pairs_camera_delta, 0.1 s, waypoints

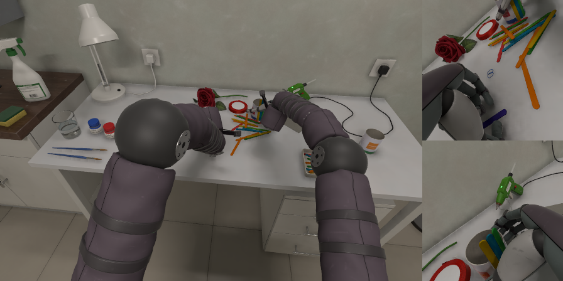R 213 -147 1033, -42 -10 90, 87 -34 36, 93, tips 15 -12 140, 21 96 141, 4 96 141, -12 97 136, -27 99 121. L 19 33 906, 0 73 68, -12 68 -72, 14, tips 15 -20 122, 16 -63 123, 7 -35 80, -9 -32 70, -22 -32 62. Camera 649, 0 -73 -68

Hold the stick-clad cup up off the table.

R: position x=+0 y=+0 z=+0 rotation rx=+0.5 ry=+0.0 rz=+0.0 grip=-7 thumb thumb_x=+0 thumb_y=+4 thumb_z=+0 index index_x=+0 index_y=-3 index_z=+0 middle middle_x=+0 middle_y=-5 middle_z=+0 ring ring_x=+0 ring_y=-5 ring_z=+0 little little_x=+0 little_y=-4 little_z=+0 | L: position x=+1 y=+3 z=+2 rotation rx=+0.1 ry=+0.0 rz=-0.3 grip=-4 thumb thumb_x=+0 thumb_y=-2 thumb_z=-1 index index_x=+0 index_y=+3 index_z=-1 middle middle_x=+0 middle_y=+0 middle_z=-2 ring ring_x=+0 ring_y=+0 ring_z=-1 little little_x=+0 little_y=+0 little_z=+0
